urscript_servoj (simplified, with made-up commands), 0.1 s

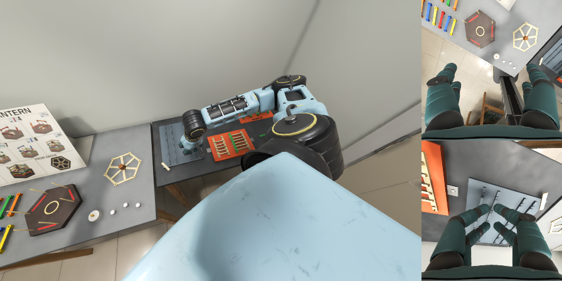R joints 47 67 -74 129 49 -76 -12, 390 -226 877, 24 0 -97, 23 97 5, 6, tips 19 -11 131, 19 11 131, -19 11 131, -19 -11 131. L joints 98 40 -70 76 -90 115 -53, 533 249 1180, 0 0 -100, 0 -100 0, 112, tips 19 66 131, 19 -66 131, -19 -66 131, -19 66 131. Torso joints 744. Base. Head -47 57. Camera 102 -52 1431, 38 -40 -84, -73 -69 0
right: servoj([0.8277, 1.1704, -1.2997, 2.2599, 0.8606, -1.3189, -0.2051])
right: rq_move(242)
right: set_thumb([0.019, -0.011, 0.131])
right: set_index([0.019, 0.011, 0.131])
right: set_middle([-0.019, 0.011, 0.131])
right: set_ring([-0.019, -0.011, 0.131])
left: servoj([1.7037, 0.6974, -1.2241, 1.3245, -1.5754, 2.0137, -0.9266])
left: rq_move(0)
left: set_thumb([0.019, 0.066, 0.131])
left: set_index([0.019, -0.066, 0.131])
left: set_middle([-0.019, -0.066, 0.131])
left: set_ring([-0.019, 0.066, 0.131])
set_torso([0.744])
set_base([0.000, 0.000, 0.0000])
set_head([-0.8143, 0.9866])

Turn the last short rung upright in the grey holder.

right: servoj([0.8395, 0.9106, -1.2677, 2.1473, 0.8376, -1.5592, 0.2220])
right: rq_move(241)
right: set_middle([-0.019, 0.010, 0.131])
left: servoj([1.7034, 0.6983, -1.2235, 1.3255, -1.5743, 2.0138, -0.9261])
set_head([-0.8126, 0.9866])
